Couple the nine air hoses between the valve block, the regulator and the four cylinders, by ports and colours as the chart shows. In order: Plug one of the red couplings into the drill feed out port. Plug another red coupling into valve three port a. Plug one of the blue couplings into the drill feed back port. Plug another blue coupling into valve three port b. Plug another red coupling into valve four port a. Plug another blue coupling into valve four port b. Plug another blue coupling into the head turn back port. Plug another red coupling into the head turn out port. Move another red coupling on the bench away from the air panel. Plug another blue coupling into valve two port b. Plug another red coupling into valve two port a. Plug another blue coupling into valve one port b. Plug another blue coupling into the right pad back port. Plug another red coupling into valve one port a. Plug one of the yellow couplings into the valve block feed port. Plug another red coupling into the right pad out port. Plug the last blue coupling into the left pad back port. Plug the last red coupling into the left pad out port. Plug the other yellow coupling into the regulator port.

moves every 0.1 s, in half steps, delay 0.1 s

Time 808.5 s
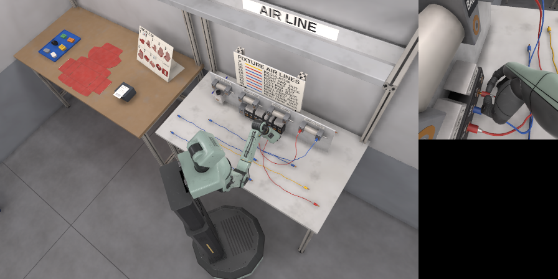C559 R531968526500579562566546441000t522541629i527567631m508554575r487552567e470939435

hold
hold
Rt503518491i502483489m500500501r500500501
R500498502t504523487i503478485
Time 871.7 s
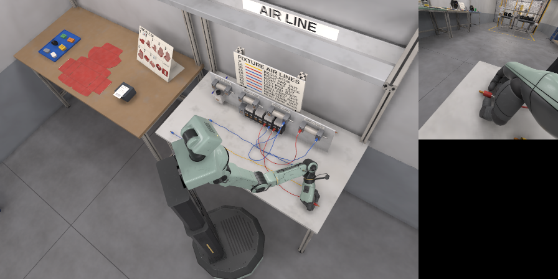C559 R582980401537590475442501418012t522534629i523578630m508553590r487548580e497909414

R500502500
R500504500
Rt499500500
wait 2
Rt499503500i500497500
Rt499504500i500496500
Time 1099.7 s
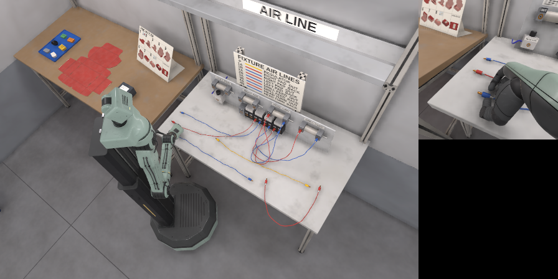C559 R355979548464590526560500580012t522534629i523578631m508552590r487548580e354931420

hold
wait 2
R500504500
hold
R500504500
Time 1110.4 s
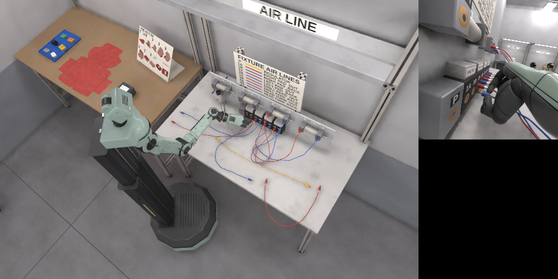C559 R493968550564576513568453443000t523541629i525567631m508554576r487552567e383926489

R500500502498500500500t501507497i501494497
R503500504496500503500
R505500505496498503500
R507500505496498503500
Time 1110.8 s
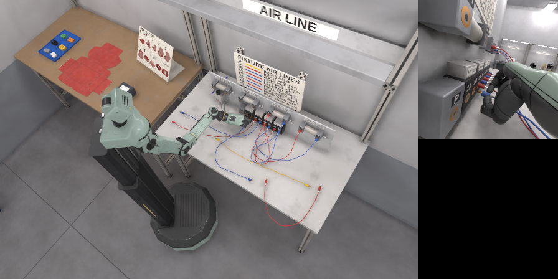C559 R493968551563577512568453444000t523541629i525567631m508554576r487552567e384926490

R507500503496498503500
R505498503
R503498506
hold
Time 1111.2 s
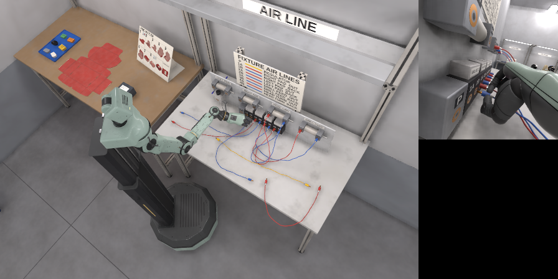C559 R494968552562578512570453446000t523541629i525567631m508554576r487552567e385925491

R500500502
R502500502
hold
R500500502
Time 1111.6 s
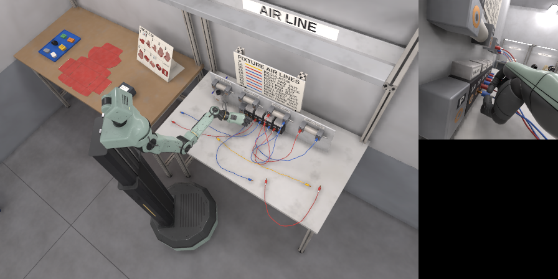C559 R495968553562578512569453446000t523541629i525567631m508554576r487552567e385924491

R500500502
R502500502
R502500502
hold
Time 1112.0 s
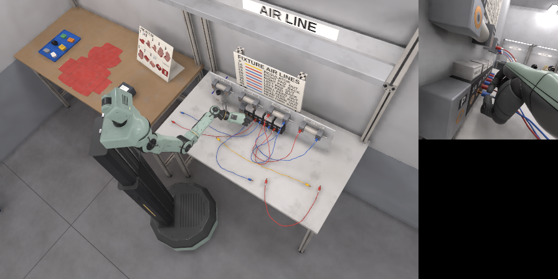C559 R495968553562578512569453446000t523541629i525567631m508554576r487552567e386924492

R503498504
R503500504
R503500504i501493497r500499501
Rt502509496i502492496
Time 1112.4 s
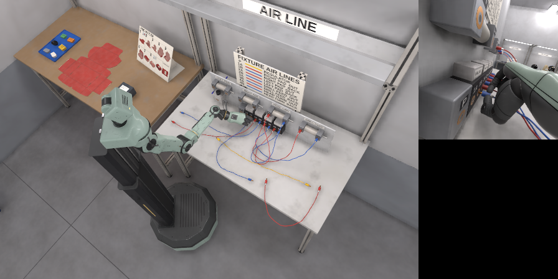C559 R495968553562578512569453446000t523541628i525567631m508554576r487552567e386924492

R500500500t502511495i502490494
Rt502512495i502489494
hold
hold
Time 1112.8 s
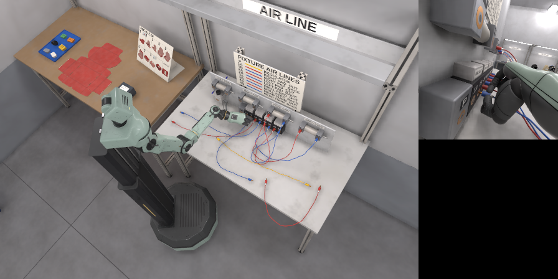C559 R495968553562578512570453446000t523542629i525567631m508554576r487551568e386924492

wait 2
Rt501511495i502490494
Rt501510495
R500500502t502511495i502489494
R502498502
R503498504t502511494
Rt502514493i503487492
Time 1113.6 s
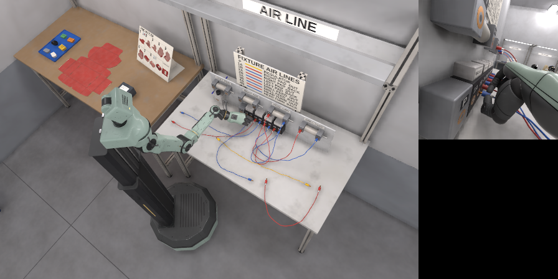C559 R495968553562578512570453446000t523542629i524567631m508554576r487551568e386924492

R503498504t503517491i504484490
R503498506t503519490i503482488
R503498508t503521488i503480486
R503496508t504523486i505478485
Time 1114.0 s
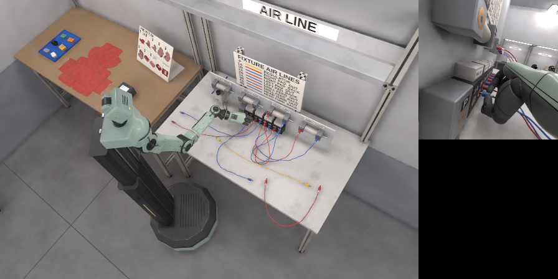C559 R496968554562578512570453446000t523542629i525567631m508554576r487551568e387923493

R503496508
R506498509
R506498511
R506496511
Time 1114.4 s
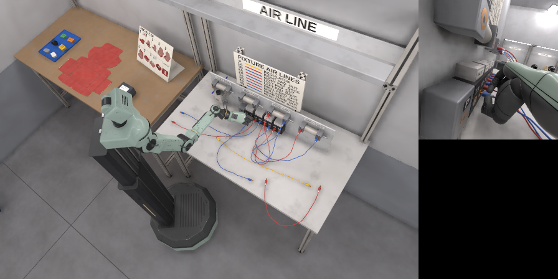C559 R496968554562578511569453446000t522542628i525567631m508554576r487551568e387923494

R508496513
R508498513
R509498515
R509498515
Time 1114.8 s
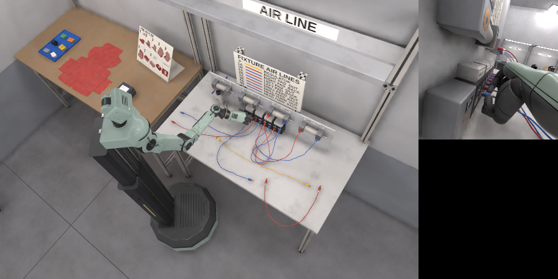C559 R496968555562578511569453445000t521542628i525567631m508554576r487551568e388922495

R509498515
R509498515
hold
R509498517
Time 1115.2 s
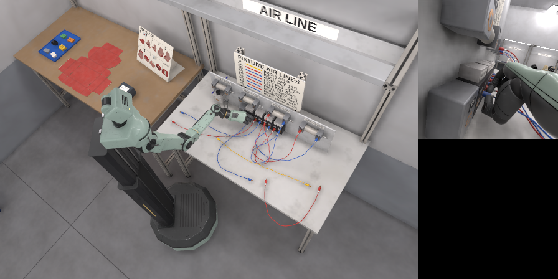C559 R497968556562578511569453445000t521542628i525567631m508554576r487551568e388921496

R511498518
R512498520
R512498520
R514498522
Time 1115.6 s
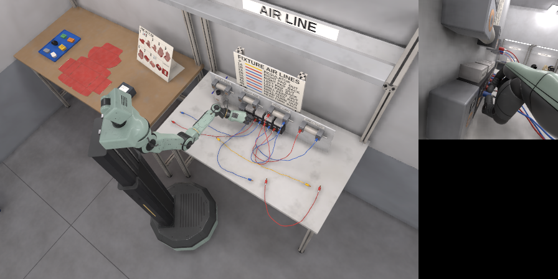C559 R497968556562578511569453445000t521543628i524567631m508554576r487551568e389921496

R514498524
R514498524
R514498524
R514498524
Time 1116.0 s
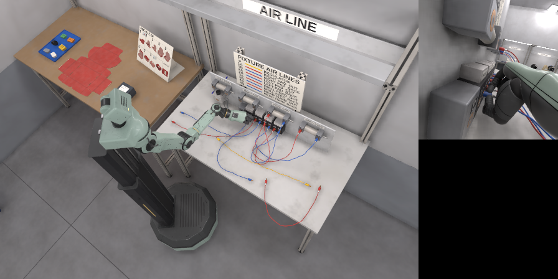C559 R497968556562578511569453445000t519543628i524568631m508554576r487551568e389920497

hold
hold
R507498515
R501498506
R496498501
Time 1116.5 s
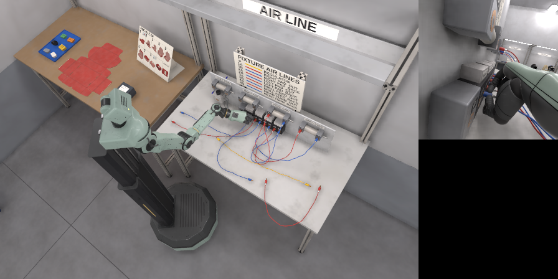C559 R497968556562578512569453445000t519543628i524568631m508554576r487551568e388921496

R491498495
R491498495
Rt503523486i505477483
hold
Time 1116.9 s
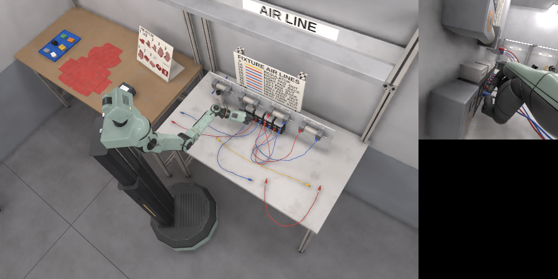C559 R497968556562578512570453446000t522543628i524568632m508554576r487551568e388922495

hold
hold
R496498499t501512494i502487493
Rt500500499i500499500
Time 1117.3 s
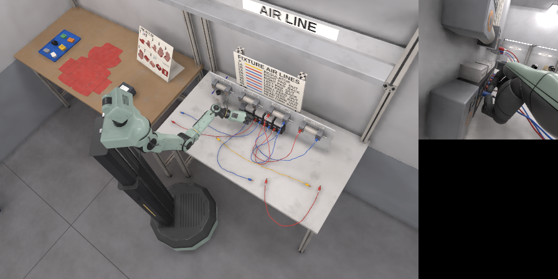C559 R497968556562578511569453445000t521543628i524568632m508554576r487551568e388922495

R496498499t500499500i500501500
hold
Rt500499500i500501499
Rt500499500
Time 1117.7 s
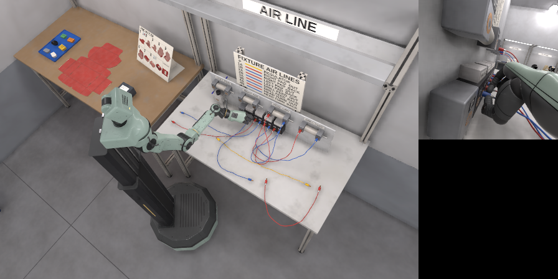C559 R496967556562578512570453446002t521541629i524570632m508554576r487551568e387922495

Rt500495500i500505499m500500501r500500501
Rt500492501i499510499m500499506r500498505
Rt501493500i499509499m500498509r500499506
Rt501497500i499504499m500498509r500499506
R500498500t501500500m499500507r500499506
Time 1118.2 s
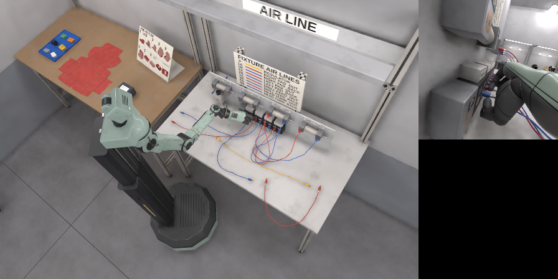C559 R496967556562578512570453446013t522534629i523579631m508552583r487550573e387922495

R494490499t500501500i500499500m499501505r500498505
R483480495m500501503r500499504
R469468487502506502500
R462456478504514501500
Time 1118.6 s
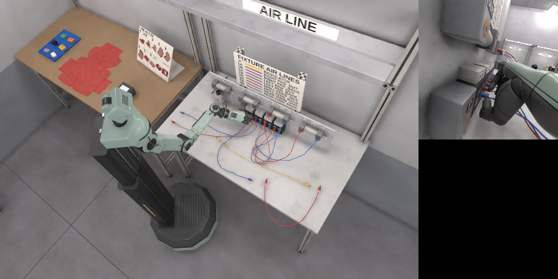C559 R493965555562578511569453445012t522534629i523579631m508553589r487548579e385924492

R458452467507520503500
R458450456509524503500
R462448446509524503500
R467448439509524503500
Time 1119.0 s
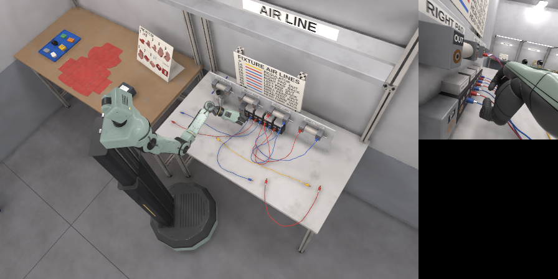C559 R484954547562578507561458432012t522534629i523579631m508553589r487549579e380927488

R470450434509526503500
R474456431507526503500
R478468429507528505500
R481482424509530505500
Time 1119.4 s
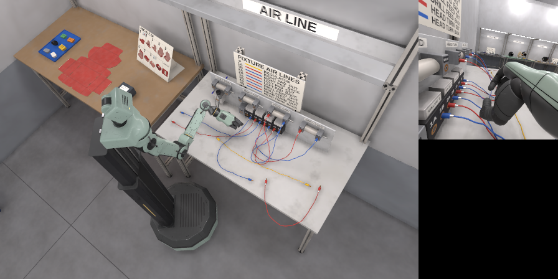C559 R477943532561580501548465420012t522534629i523579631m508553589r487549579e378929484

R488494419511530502500
R496502416509528503500
R505508414509528505500
R512512415509528503500
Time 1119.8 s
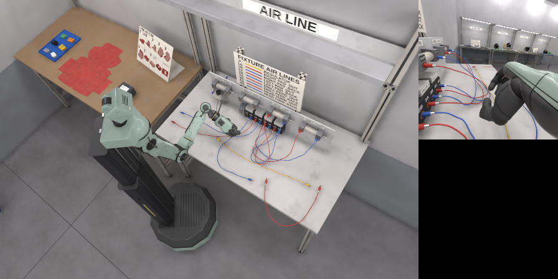C559 R475943514558581495531473409012t522534629i523579631m508553589r487549579e377931478

R516514416507526503500
R518516418507524503500
R520516417507524503500
R520518417509524503500
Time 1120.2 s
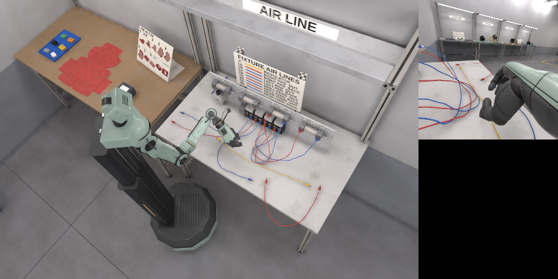C559 R478946495555583490513480403012t522534629i523579631m508553589r487549579e379932473

R521520419509524503500
R521522421509524503500
R519524422509526503500
R515528422509528505500
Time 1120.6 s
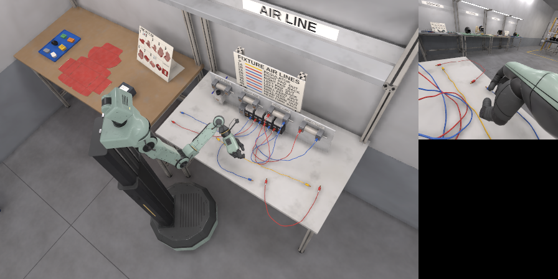C559 R482951477551585487496487401012t522534629i523579631m508553589r487549579e382932469

R512538427509528505500
R510546431509526503500
R509554436509526503500
R508558440509524503500
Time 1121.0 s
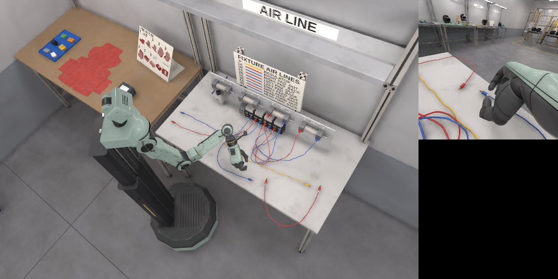C559 R485960460545588483475494403012t522534629i523579631m508553589r487549579e386931466

R507554448507520503500
R507548458507518503500
R507536470504514501500
R503526479502510502500
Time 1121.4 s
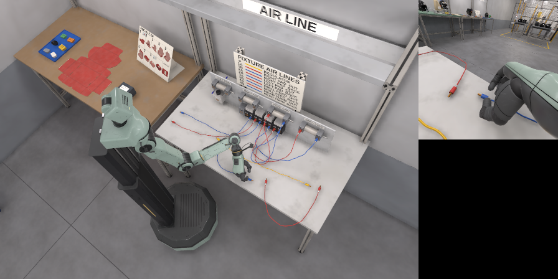C559 R486972449541589481461499408012t522534629i523579631m508553589r487549579e390930464

R500512490
hold
hold
hold
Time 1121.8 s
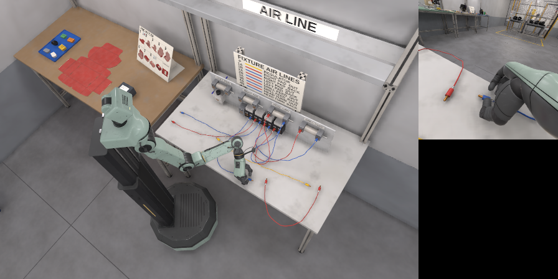C559 R487975448540590481458499409012t522534629i523579631m508553589r487549579e391930463

hold
R500504500
R500506500
R500510500
R500512500
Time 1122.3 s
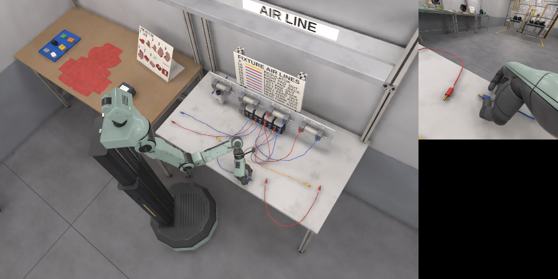C559 R487976448540590481458499409012t522534629i523579631m508553589r487549579e391930463

R500512498
R500510498
R500510500
R500508500
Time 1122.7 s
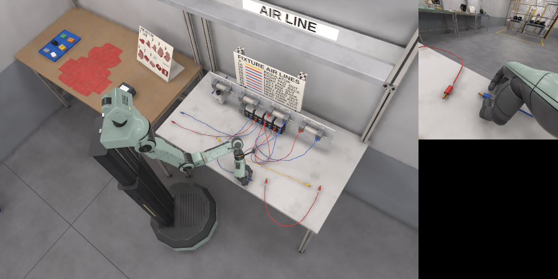C559 R487978447540590481458499409012t522534629i523579631m508553589r487549579e391930463

R500504500
hold
hold
R500502500
R500504500
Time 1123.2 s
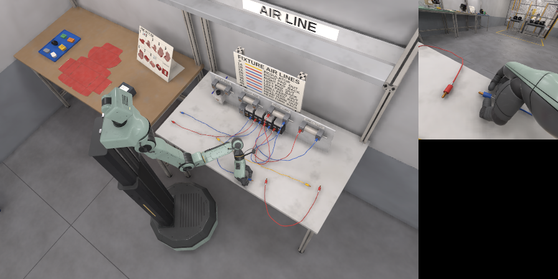C559 R487979447540590481458499409012t522534629i523579631m508553589r487549579e391930463

R500504500
R500502500
R500502500
R500502500
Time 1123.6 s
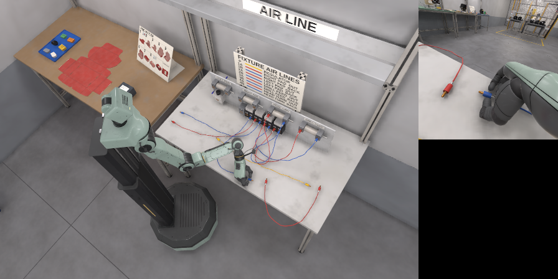C559 R487980447540590481458499409012t522534629i523579631m508553589r487549579e391930463

R500502500
R500504500
hold
R500504500
hold
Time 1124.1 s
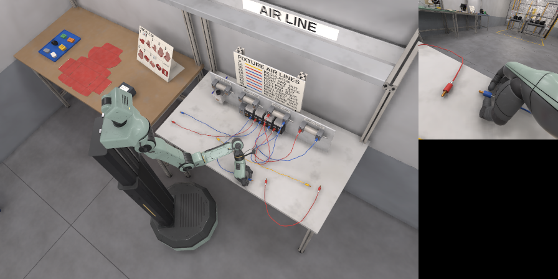C559 R487980447540590481458499409012t522535628i523579631m508553589r487549579e391930463

hold
R500504498500500500500t500502501i501496500
Rt500504500i501495500
R500502500i501495500
Ri500495500
R500502498i500495500
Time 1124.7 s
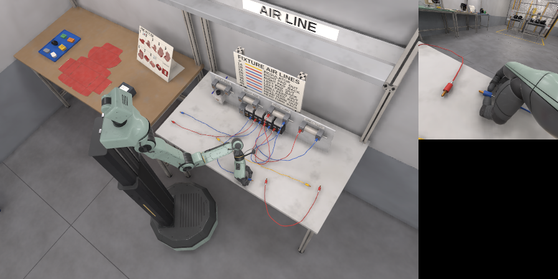C559 R487981448540590481458500409006t523538628i524573631m508553589r487549579e391930463

Rt499502501i500495500
Ri500495500
Rt499499501i500499500
Rt500501499i501498498m500500499r500500499
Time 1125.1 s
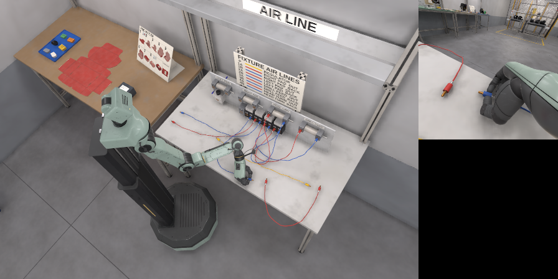C559 R487980447540590481458500409002t523539629i524568631m508553589r487549579e391930463

Rt500502498i501497497m500500496r500500496
Ri501497498
Rt500504499i500497499m500500496r500500496
Rt500502500i500498500m500500496r500500497
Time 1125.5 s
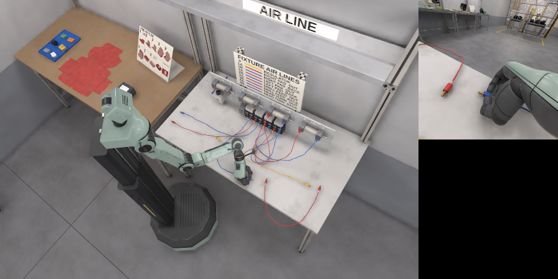C559 R487981447540590481458500409002t523539628i525568630m508553586r487549576e391930463

Rm500500496r500501497
R500502500
hold
hold
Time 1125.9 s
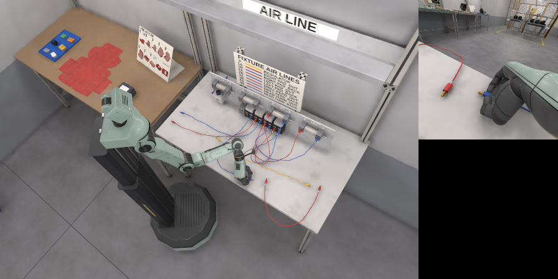C559 R487981447540590481458500409002t523539628i525568630m508553581r487550572e391930463

R500496500t500505499i501495498
R500492500t500509497i501491496m500500499r500501499
R500488500t501510496m500501497r500501497
R500486500t501506497i501495497m500500497
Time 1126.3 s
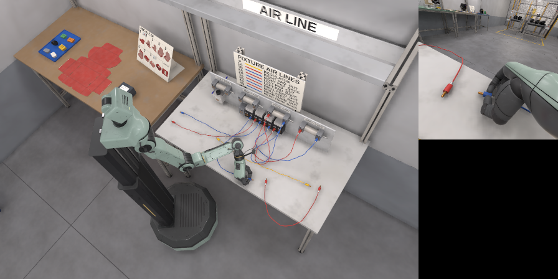C559 R487979447540590481458499409000t522540628i525567630m508553580r487550571e390930463

R500486500t501504498i501496498m500500497r500501497
R500484500m500501497
R502484500r500501498
R502486500
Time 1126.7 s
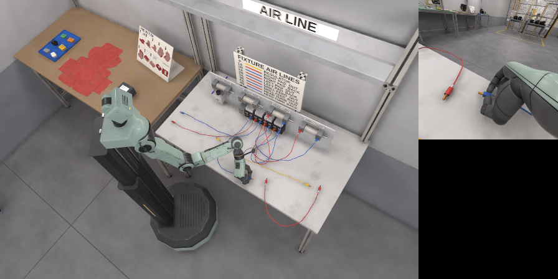C559 R487976447540590481458499409002t523540628i525567630m508554576r487551568e391930463

R500490500
hold
hold
hold
R501490504500496500500
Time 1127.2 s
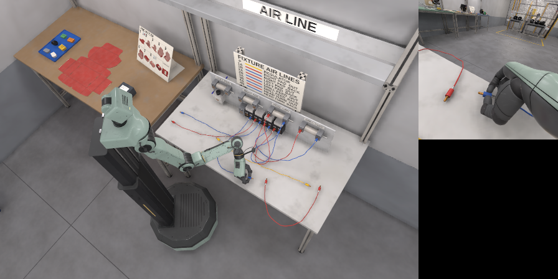C559 R487974447540590481458499409002t523540628i525567630m508554576r487552567e391930463

R499478508500490498500
R496466515499486496500
R497456519499480496500
R498446525499476496500
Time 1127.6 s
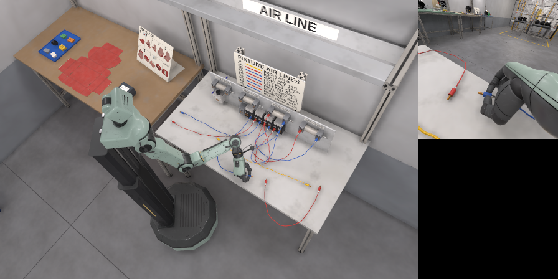C559 R486969450543589484466500406002t523540628i525567630m508554576r487552567e387931463

R497440531499472496500t501506498
R498442537499470496500t501507497i501494497
R499444539501470494500t501509496i501493496
R497448543501468496500i501492496
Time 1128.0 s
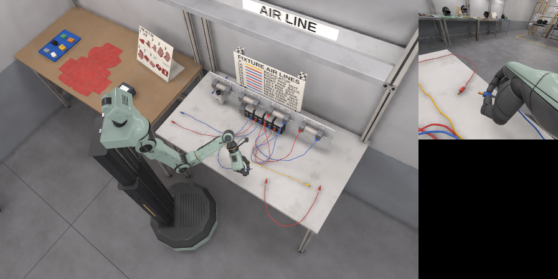C559 R486955458548588494487500401001t523540628i525567630m508554576r487552567e381933463

R496450547502468498500t502510495i502491495
R496452549504470499500t502509496i502492496
R497454553504470499500t502510495i502491495
R497458555504470497500t501511495
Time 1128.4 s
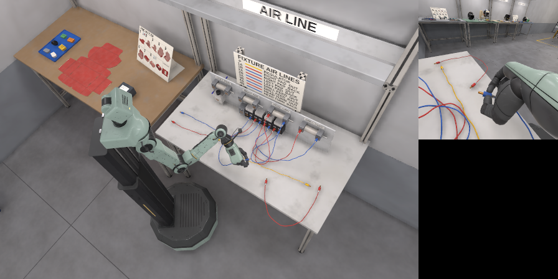C559 R486944469549587508511502401001t523541628i526567630m508554576r487552567e380933463

R497462555504470497500t501510496
R498464557504470499500t501511495
R498466561504470499500t502509496i501492496
R501472563504470499500t501508497i500493497
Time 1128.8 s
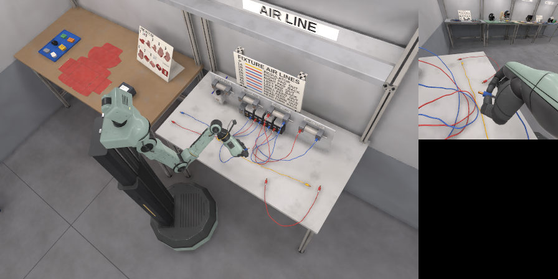C559 R485936482547586521534504406001t523541628i525567630m508554576r487552567e380933465

R501478565504470499500t501507497i500494497
R501484565504472501500t501508496
R499488567503476504500t502509496i502492496
R498492571503478504500t502510495i502491495
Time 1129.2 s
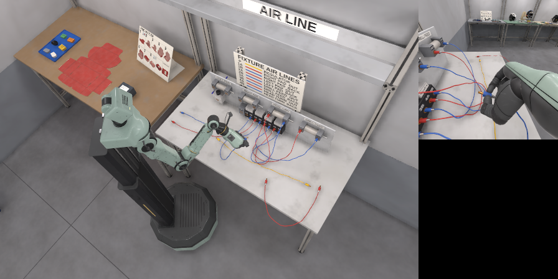C559 R485931498541586532553506416001t523541628i525567631m508554576r487552567e382932468

R500492571503480504500t501507497i501494497
R502494571503480506500t500504498i500497498
R506494570503480506500t501505498i501495498
R510496569503480506500i501496498
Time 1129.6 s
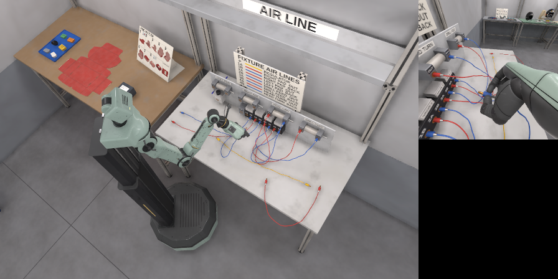C559 R485930514532586539566510425001t523541628i525567631m508554576r487552567e387929474

R514498569503482506500t501506497i501494497
R518504568501490504500t501507496i501493496
R522510567501498504500t501509496i501492496
R526516567499500504500t501510496i501491496
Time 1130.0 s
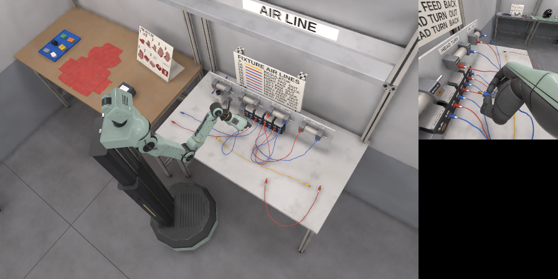C559 R488930529525587542572513432001t523541628i525567630m508554576r487552567e393925481

R529516562499500504500t502511495i502490495
R530512554498500502500
R530506544t501512495i502489495
R524504532
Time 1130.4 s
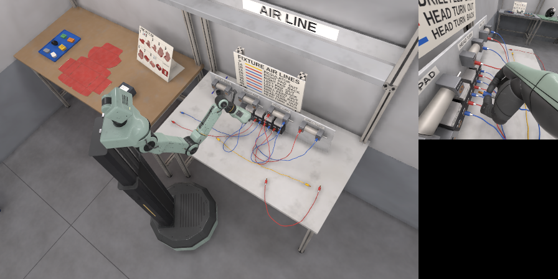C559 R494934543522589541572514432000t524541628i525567630m508554576r487552567e400919489

R516502522
R508500511
Rt502511495i502491495
Rt501507497i501494497
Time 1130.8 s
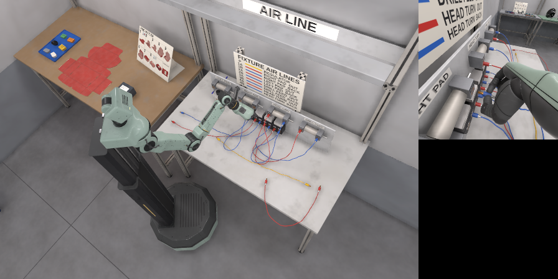C559 R498934547522589541572514432000t523541629i525567631m508554576r487552567e401918491

Rt501506497i501495497
hold
Rt501507497i501494497
R502500502500498500500
